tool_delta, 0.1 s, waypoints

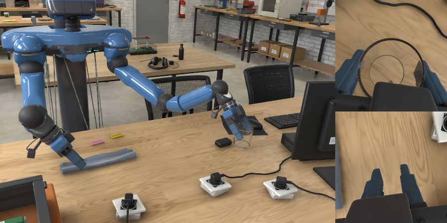R -278 589 935, 59 80 11, 43 -20 -88, 30. L 353 604 1234, 49 76 -42, -65 0 -76, 83. Camera 696, 1 38 92, 100 -4 0

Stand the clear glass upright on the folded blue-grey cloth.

R501500500500500500500 L502499496500501500490
